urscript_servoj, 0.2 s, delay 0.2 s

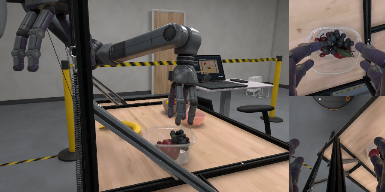R joints 56 25 -64 127 70 -115 0, 452 30 348, 0 0 -100, 0 100 0, 151, tips 22 -87 176, 22 87 176, -22 87 176, -22 -87 176. L joints 26 32 -19 87 47 -100 136, 658 342 146, 0 -17 -98, 50 -86 15, 69, tips 22 47 176, 22 -41 176, -22 -62 176, -22 64 176. Torso joints 757. Camera 858 -335 374, -44 87 -22, 90 44 -1
servoj([0.9818, 0.4423, -1.1164, 2.2136, 1.2208, -2.0069, -0.0009]) # right
rq_move(0) # right
set_thumb([0.022, -0.087, 0.176]) # right
set_index([0.022, 0.087, 0.176]) # right
set_middle([-0.022, 0.087, 0.176]) # right
set_ring([-0.022, -0.087, 0.176]) # right
servoj([0.4473, 0.5514, -0.3280, 1.5107, 0.8151, -1.7406, 2.3718]) # left
rq_move(139) # left
set_thumb([0.022, 0.047, 0.176]) # left
set_index([0.022, -0.041, 0.176]) # left
set_middle([-0.022, -0.062, 0.176]) # left
set_ring([-0.022, 0.064, 0.176]) # left
set_torso([0.757])

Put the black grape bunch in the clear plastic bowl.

servoj([0.9819, 0.4420, -1.1165, 2.2145, 1.2208, -2.0073, 0.0000]) # right
servoj([0.4477, 0.5580, -0.3206, 1.5299, 0.8182, -1.7603, 2.3741]) # left
rq_move(86) # left
set_thumb([0.022, 0.064, 0.176]) # left
set_index([0.022, -0.064, 0.176]) # left
set_middle([-0.022, -0.064, 0.176]) # left
